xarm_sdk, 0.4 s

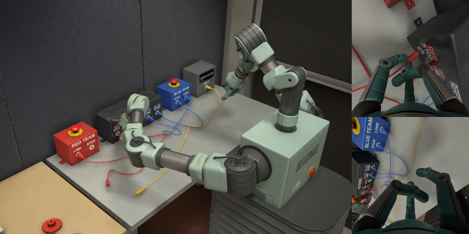R 503 -336 170, 50 0 -87, -87 0 -50, 33, tips 0 28 102, 20 11 146, -19 12 147. L 725 116 54, 49 0 -87, 87 -1 49, 21, tips 0 -28 100, 10 -9 147, -9 -10 148. Base. Camera -411 988 1027, 58 -62 -53, -73 -68 1
right.set_servo_cartesian([503.4, -335.9, 170.3, -149.9, -0.2, -90.1])
right.set_gripper_position(198)
right.move_thumb(0.0, 27.9, 102.2)
right.move_index(20.1, 11.2, 146.3)
right.move_middle(-19.4, 11.7, 146.7)
left.set_servo_cartesian([725.2, 115.8, 54.1, 150.4, -0.4, 89.8])
left.set_gripper_position(123)
left.move_thumb(0.0, -27.8, 100.2)
left.move_index(9.8, -9.5, 147.5)
left.move_middle(-9.2, -9.7, 147.7)
base.move(0.0, 0.0, 0.0)

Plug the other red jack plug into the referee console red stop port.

right.set_servo_cartesian([503.9, -335.9, 170.0, -149.9, -0.2, -90.1])
right.set_gripper_position(197)
right.move_thumb(0.0, 28.0, 102.1)
right.move_index(19.1, 10.6, 145.4)
right.move_middle(-19.2, 12.0, 146.4)
left.set_servo_cartesian([742.3, 117.4, 56.2, 150.0, -0.4, 90.0])
left.set_gripper_position(81)
left.move_thumb(0.0, -27.6, 100.7)
left.move_index(0.7, 8.0, 140.5)
left.move_middle(-1.1, 8.7, 139.7)
